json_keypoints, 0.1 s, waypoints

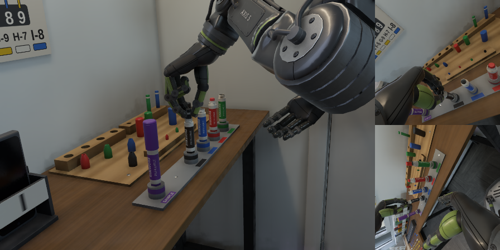R 232 113 833, -6 100 8, 61 10 -79, 96, tips 15 -12 123, 21 106 124, 4 106 125, -13 107 122, -28 104 102. L 335 307 859, -1 5 -100, -89 -45 -1, 4, tips 15 -35 124, 24 -54 125, 6 -54 125, -10 -43 56, -22 -41 51. Camera -161 775 1045, 70 -65 -30, -70 -71 -6
{"right": {"points": [239.0, -6.1, 823.9, 196.6, 107.7, 878.8, 267.3, 118.9, 787.5], "thumb": [15.0, -12.0, 123.1], "index": [21.1, 105.7, 124.2], "middle": [4.0, 106.2, 125.3], "ring": [-12.5, 106.7, 121.6], "little": [-28.1, 104.4, 102.2]}, "left": {"points": [335.8, 300.7, 978.7, 323.8, 301.5, 858.7, 345.2, 312.3, 859.1], "thumb": [14.7, -34.9, 124.5], "index": [24.4, -53.7, 125.3], "middle": [5.9, -53.9, 125.5], "ring": [-10.5, -43.1, 55.8], "little": [-21.7, -41.3, 51.2]}}

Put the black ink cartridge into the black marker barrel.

{"right": {"points": [239.3, -6.0, 824.2, 196.3, 107.8, 878.6, 267.5, 119.0, 787.6], "thumb": [14.9, -11.9, 123.1]}, "left": {"points": [335.9, 300.8, 978.8, 315.5, 297.2, 858.7, 353.6, 316.6, 859.3], "thumb": [14.6, -24.9, 124.4], "index": [25.4, -66.1, 125.1], "middle": [5.9, -66.8, 125.3], "ring": [-10.5, -42.1, 57.3], "little": [-21.7, -40.3, 53.7]}}
